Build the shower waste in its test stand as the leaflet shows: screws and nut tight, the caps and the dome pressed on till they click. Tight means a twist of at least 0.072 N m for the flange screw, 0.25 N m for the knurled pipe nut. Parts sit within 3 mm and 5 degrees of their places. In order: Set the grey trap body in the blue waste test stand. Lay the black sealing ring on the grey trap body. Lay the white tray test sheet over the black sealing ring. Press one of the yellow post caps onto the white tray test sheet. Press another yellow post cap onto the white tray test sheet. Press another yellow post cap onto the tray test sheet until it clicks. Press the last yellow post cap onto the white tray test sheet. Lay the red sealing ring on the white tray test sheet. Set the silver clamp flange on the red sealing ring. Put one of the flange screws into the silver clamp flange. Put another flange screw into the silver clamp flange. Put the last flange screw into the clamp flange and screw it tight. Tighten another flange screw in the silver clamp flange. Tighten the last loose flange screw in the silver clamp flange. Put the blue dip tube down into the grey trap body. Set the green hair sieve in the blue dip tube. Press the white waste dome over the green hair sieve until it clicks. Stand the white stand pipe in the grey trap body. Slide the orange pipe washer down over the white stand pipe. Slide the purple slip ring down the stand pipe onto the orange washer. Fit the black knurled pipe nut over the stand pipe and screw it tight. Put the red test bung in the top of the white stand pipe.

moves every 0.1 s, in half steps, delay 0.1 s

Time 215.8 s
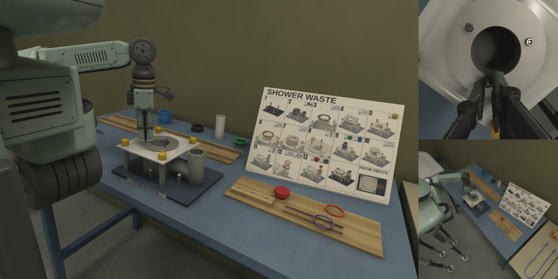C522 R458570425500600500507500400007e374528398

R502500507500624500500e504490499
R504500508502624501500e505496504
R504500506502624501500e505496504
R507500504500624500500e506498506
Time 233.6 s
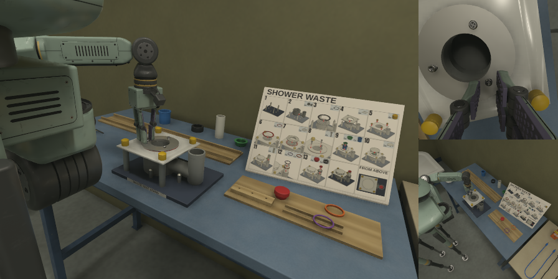C522 R458570426500600500445500417020e375518394

R497502495500376500500e496494492
R500502494500376500500e497500497
R502502494500374500500e497506501
R504502495500376500500e500500500
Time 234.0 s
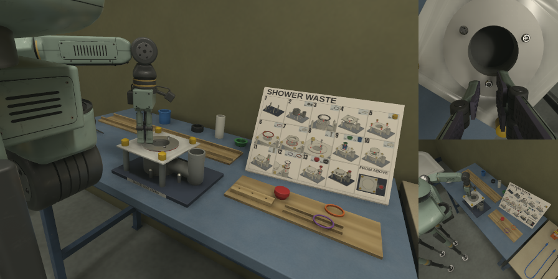C522 R458570425500600500520500402019e374517393

R504502495500378500500e501502503
R504502495500374500500e501502504
R508502496500372500500e503496503
R507502498500372500500e505496504
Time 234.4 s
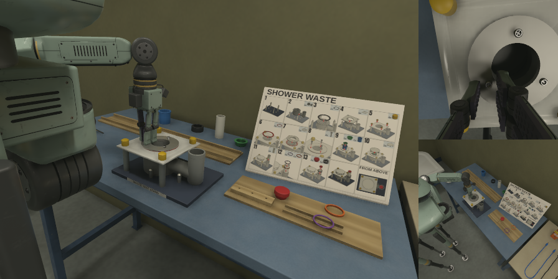C522 R459570424500600500593500463019e375517393

R507502498500374500500e504506508
R508502501500376500500e503508509
R509502503500376500500e504508512
R504502506500376500500e504500506
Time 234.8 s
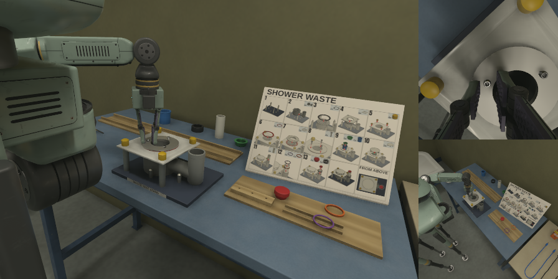C522 R461570424500600500587500549020e376518395

R502502507500374500500e503502505
R503502505500382500500e506486496
R503502503500424500500
hold
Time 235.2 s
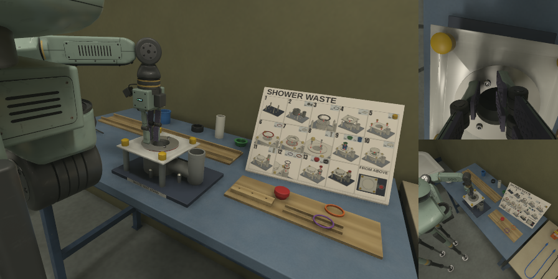C522 R461570425500600500528500596019e377515394

hold
R502502501500500500500
hold
hold
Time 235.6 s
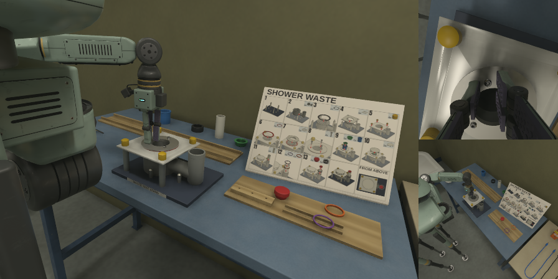C522 R461570425500600500525500597019e377515394

R500502500
R500504500501502498490
R500504500501502498490
R500504500500502500490
R500504500500502500491
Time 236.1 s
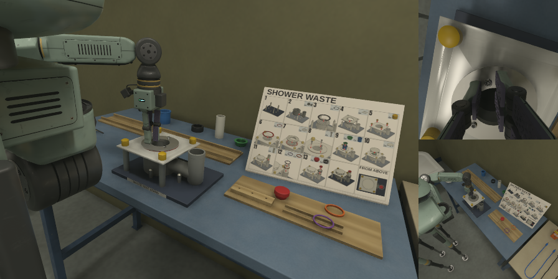C522 R461570425500600500526500597010e377515394

R500502500500500500490
hold
hold
hold
